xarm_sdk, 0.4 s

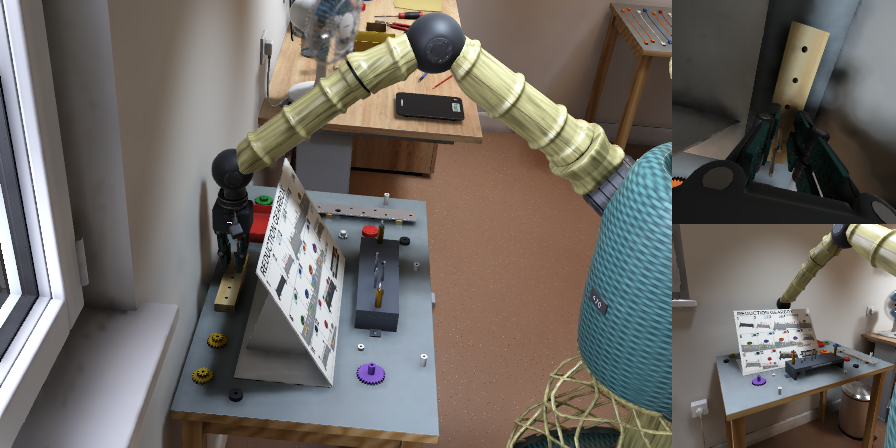R 877 -365 57, 0 0 -100, 95 -30 0, 20. Camera 1021 1069 1123, -21 -81 -55, -98 21 7
arm.set_servo_cartesian([877.3, -365.3, 57.3, -179.7, -0.1, 72.6])
arm.set_gripper_position(151)

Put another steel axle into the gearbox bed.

arm.set_servo_cartesian([877.2, -365.5, 60.1, -179.9, -0.1, 72.6])
arm.set_gripper_position(0)
